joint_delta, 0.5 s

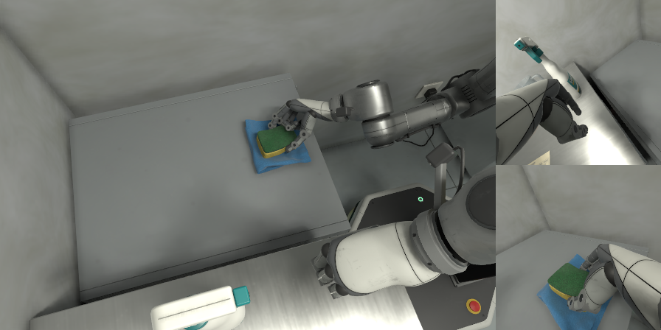R joints -19 14 -11 129 -20 -63 100, 475 -339 741, 64 33 -69, 40 -91 -7, 31, tips 13 19 134, 16 84 136, 6 47 77, -11 44 69. L joints 94 44 -80 136 60 -93 113, 520 5 1002, 0 0 -100, -100 1 0, 12, tips 15 -31 134, 16 -70 135, 7 -47 80, -11 -43 71. Torso joints 648. Camera 666 41 1504, -11 -40 -91, -97 26 1

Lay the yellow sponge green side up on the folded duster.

R499501499498500503502480t501514498i501486498m500500498r500500498 L500500500500501500500501t500500500i500500500m500500500r500500500
